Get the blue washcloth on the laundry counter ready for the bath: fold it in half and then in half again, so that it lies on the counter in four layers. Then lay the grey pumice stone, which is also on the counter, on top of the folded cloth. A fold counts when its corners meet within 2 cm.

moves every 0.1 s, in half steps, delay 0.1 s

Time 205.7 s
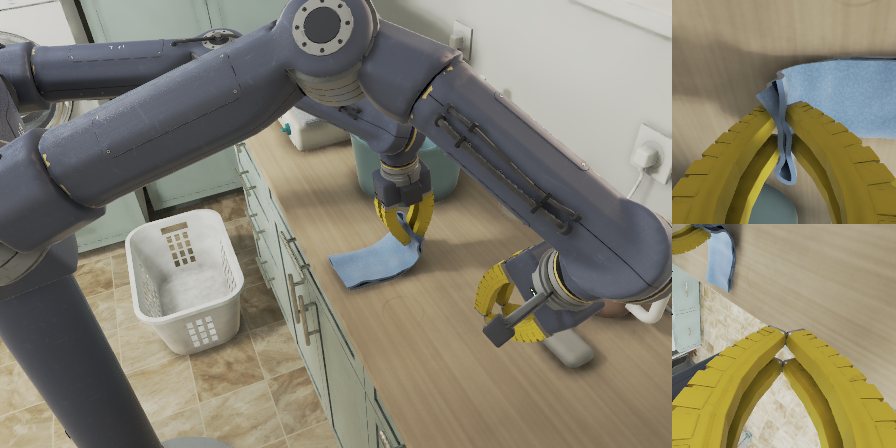C539 R540636365470582548544557430000e494552384 L521669445510599503407510466003e441595485

hold
hold
hold
hold
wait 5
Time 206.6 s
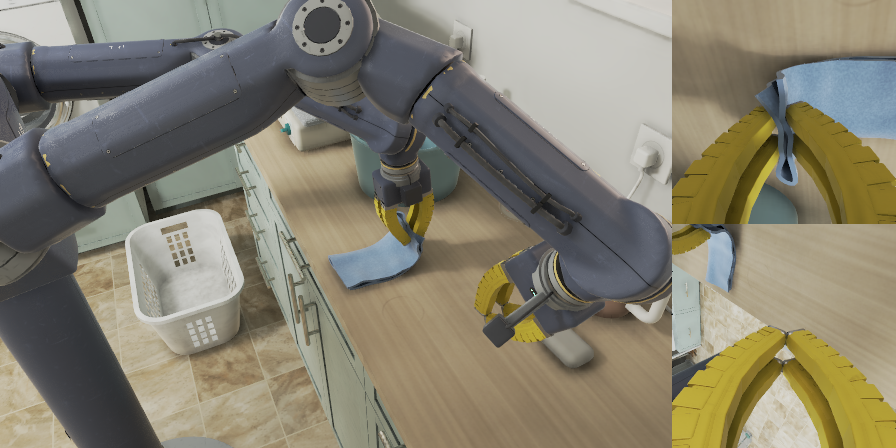C539 R540636365470582548544557430000e494552384 L521669445510599503407510466003e441595485

hold
hold
hold
hold
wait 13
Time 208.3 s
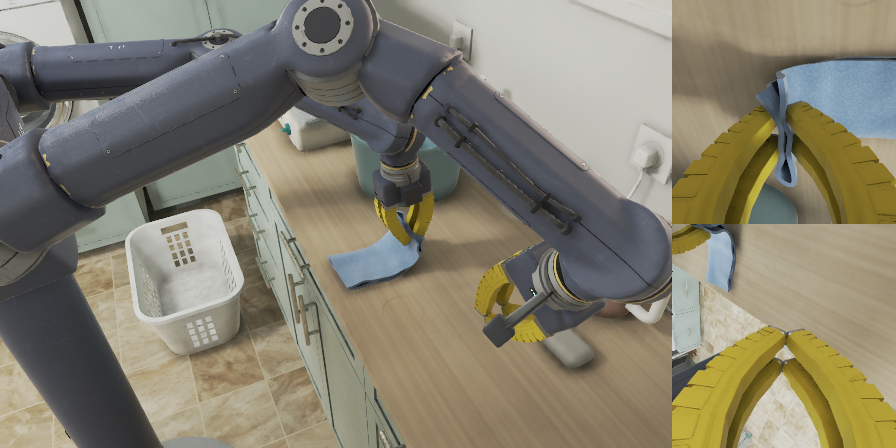C539 R540636365470582548544557430000e494552384 L521669445510599503407510466003e441595485

hold
hold
hold
hold
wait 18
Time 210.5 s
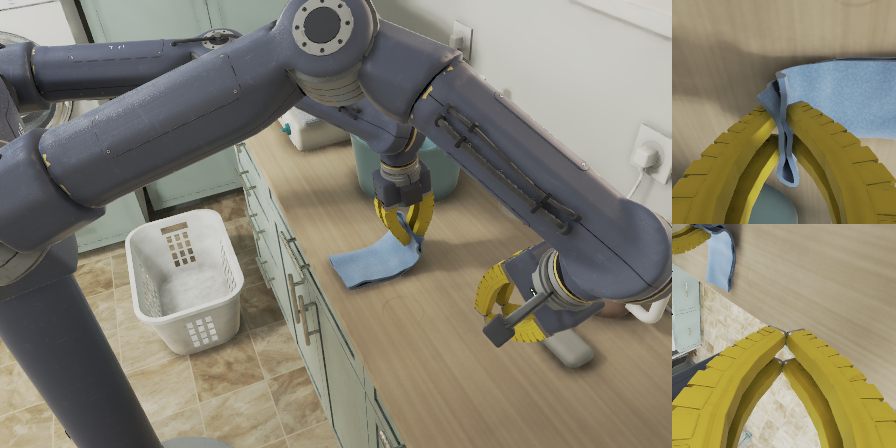C539 R540636365470582548544557430000e494552384 L521669445510599503407510466003e441595485

hold
hold
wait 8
L488484497503500495500
L477468495507500487500
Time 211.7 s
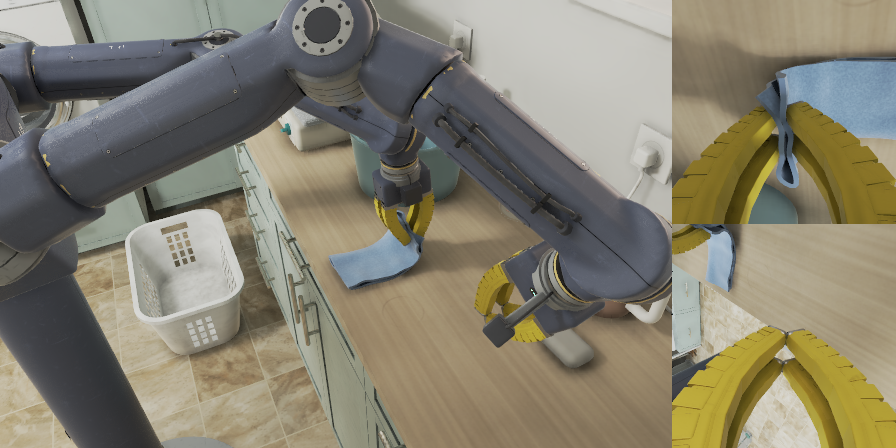C539 R540636365470582548544557430000e494552384 L521669445510599503407510466003e441595485

L468466495508500481500
L465474492507500477500
L463482492508500475500e488446536
L461490491510500476500
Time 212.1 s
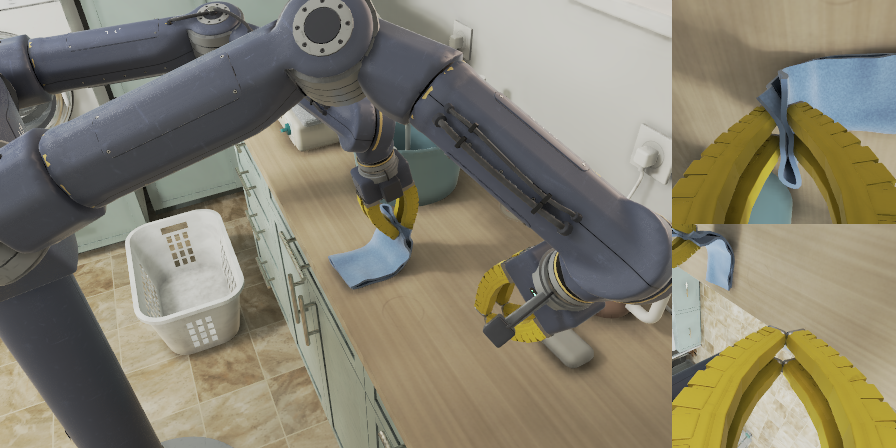C539 R540636365470582548544557430000e494552384 L516664444521597508409523466003e439585495

L461500489510500474500
L463508490511500470500
L465514490513500470500
L466516488513500470500
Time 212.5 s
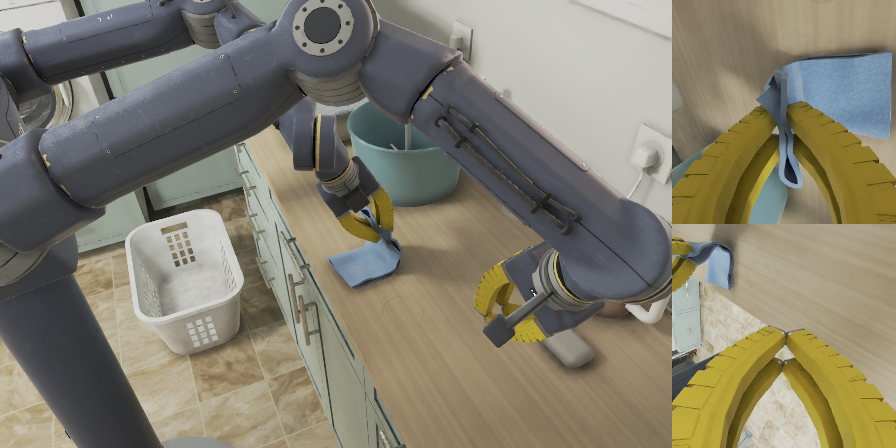C539 R540636365470582548544557430000e494552384 L506662441544588516417547470003e438576498

L470518489511498470500e506514483
L472520489511498470500e509540490
L474524490511500472500e508556492
L476524490511500472500e506564491
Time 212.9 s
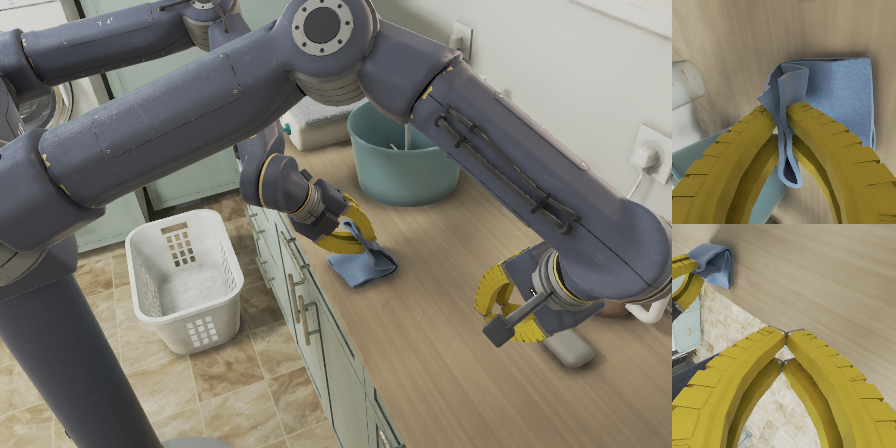C539 R540636365470582548544557430000e494552384 L499666439563574523431567474003e439579495

L477524491510500476500e504572493
L481522492508500481500e501570496
L491514496505500489500e500544498
hold
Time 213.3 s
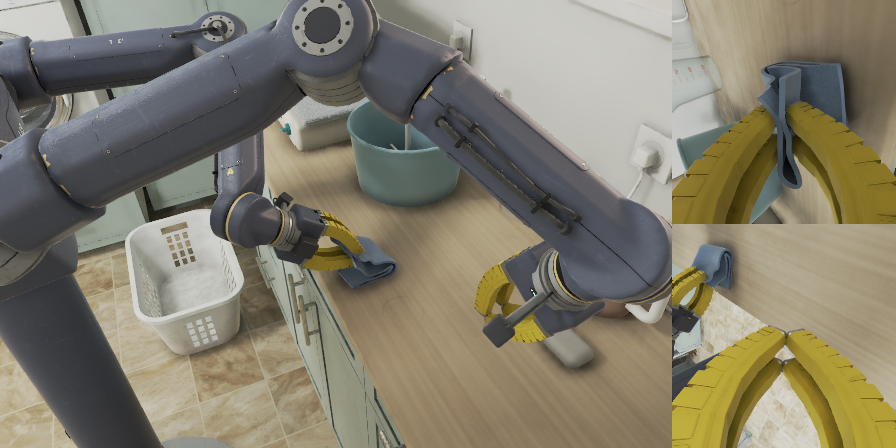C539 R540636365470582548544557430000e494552384 L494671437575560528444580479003e439593495

hold
hold
L500500500
hold
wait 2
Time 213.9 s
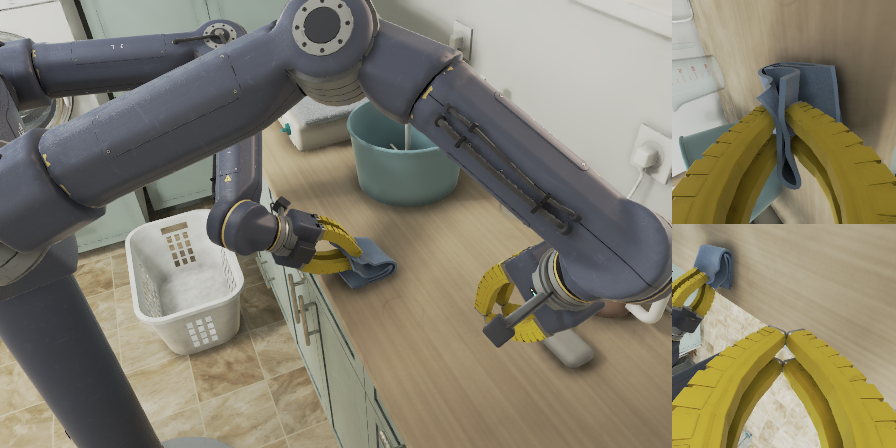C539 R540636365470582548544557430000e494552384 L494672437576558528445581480003e439595495

hold
hold
hold
hold
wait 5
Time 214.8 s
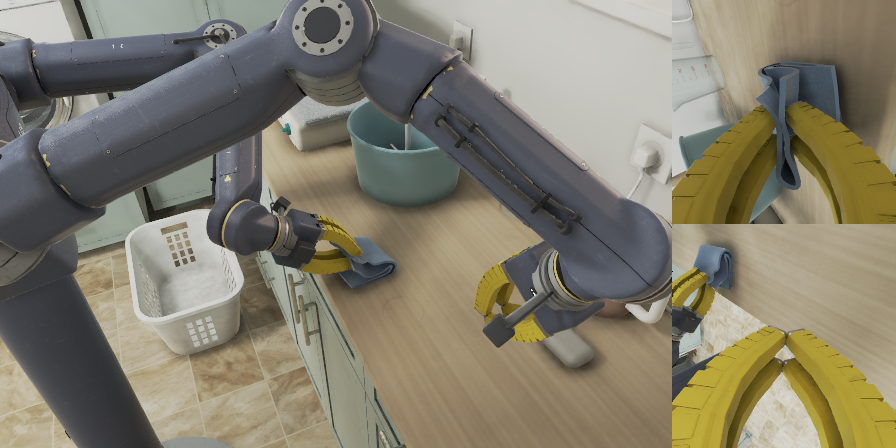C539 R540636365470582548544557430000e494552384 L494672437576558528445581480003e439595495

hold
hold
hold
hold
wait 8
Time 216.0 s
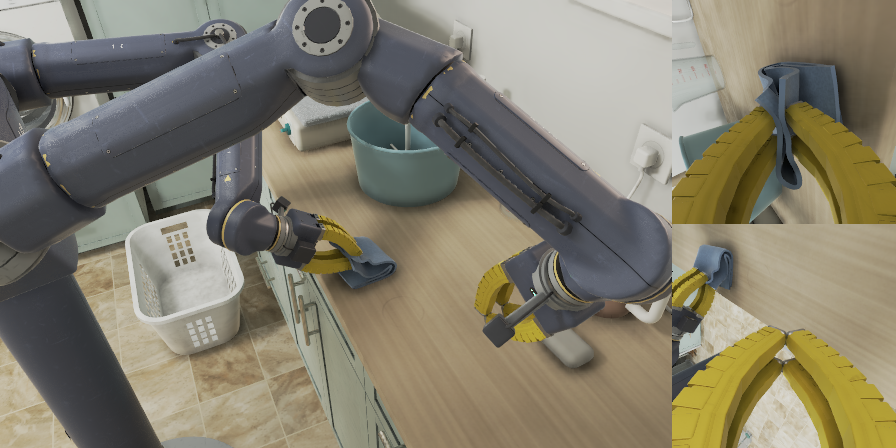C539 R540636365470582548544557430000e494552384 L494672437576558528445581480003e439595495

hold
hold
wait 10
L500506500499500506500e498510508
L500510498495500513500e494518517
